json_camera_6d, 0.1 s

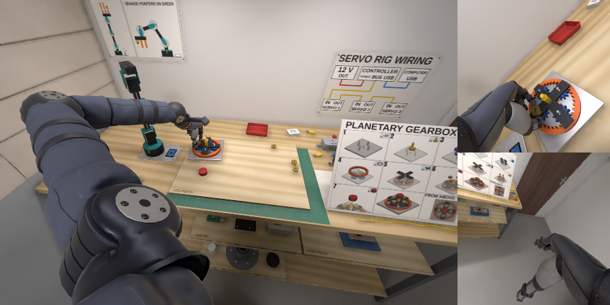R 534 353 11, 0 77 64, 79 -40 47, 96, tips 15 -12 123, 21 106 124, 4 106 125, -13 107 122, -28 104 102. L -139 -47 822, 0 77 64, -29 61 -74, 15, tips 16 -25 124, 15 -69 125, 6 -43 73, -10 -40 65, -22 -40 58. Base. Head 52 40. Camera 546, 0 -77 -64
{"right": {"position": [0.534, 0.353, 0.011], "rotation": [-0.617, -0.505, 0.603, 0.787, -0.396, 0.474], "gripper": 0.096, "thumb": [0.015, -0.012, 0.123], "index": [0.021, 0.106, 0.124], "middle": [0.004, 0.106, 0.125], "ring": [-0.013, 0.107, 0.122], "little": [-0.028, 0.104, 0.102]}, "left": {"position": [-0.139, -0.047, 0.822], "rotation": [0.956, 0.187, -0.226, -0.293, 0.608, -0.738], "gripper": 0.015, "thumb": [0.016, -0.025, 0.124], "index": [0.015, -0.069, 0.125], "middle": [0.006, -0.043, 0.073], "ring": [-0.010, -0.040, 0.065], "little": [-0.022, -0.040, 0.058]}, "base": [0.000, 0.000, 0.000], "head": [0.905, 0.696]}

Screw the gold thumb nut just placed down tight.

{"right": {"position": [0.534, 0.353, 0.011], "rotation": [-0.617, -0.505, 0.603, 0.787, -0.396, 0.474], "gripper": 0.096, "thumb": [0.015, -0.012, 0.123], "index": [0.021, 0.106, 0.124], "middle": [0.004, 0.106, 0.125], "ring": [-0.013, 0.107, 0.122], "little": [-0.028, 0.104, 0.102]}, "left": {"position": [-0.137, -0.047, 0.822], "rotation": [0.999, -0.028, 0.032, 0.043, 0.635, -0.771], "gripper": 0.016, "thumb": [0.015, -0.025, 0.124], "index": [0.015, -0.068, 0.125], "middle": [0.006, -0.044, 0.074], "ring": [-0.010, -0.040, 0.066], "little": [-0.022, -0.040, 0.059]}, "base": [0.000, 0.000, 0.000], "head": [0.905, 0.696]}
